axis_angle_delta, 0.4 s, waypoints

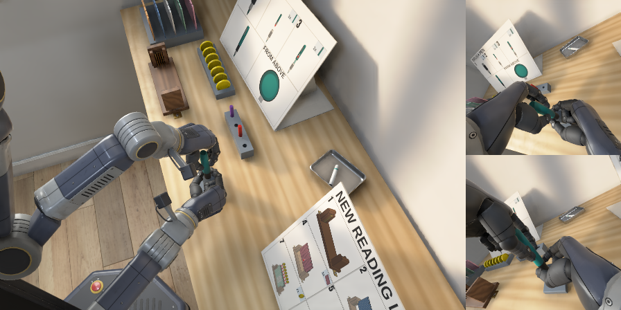R 402 273 849, -7 94 -34, 100 8 0, 0, tips 16 36 124, 16 58 125, 6 45 62, -10 43 56, -22 42 51. L 404 267 903, 0 0 -100, -77 -63 0, 9, tips 15 -35 123, 24 -58 125, 6 -59 124, -10 -40 59, -21 -40 54. Base. Camera 484 -205 1666, -1 54 -84, 100 -7 -6

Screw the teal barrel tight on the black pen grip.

right position: 0.1 -0.5 0.0; rotation: -0.29 0.36 -0.89 0.3; thumb: 0.3 2.7 -1.3; index: 0.6 -3.1 -1.7; middle: 0.0 0.0 0.0; ring: 0.0 0.0 -0.1; little: 0.0 0.0 -0.1
left position: 0.1 0.0 0.0; rotation: -0.01 -0.01 -1.00 45.0; gripper: 0.0; thumb: 0.1 -1.3 -0.4; index: -0.2 0.7 -0.3; middle: 0.0 0.4 -0.2; ring: 0.0 -0.1 -0.2; little: 0.0 -0.2 -0.2
base: 0.0 0.0 0.0
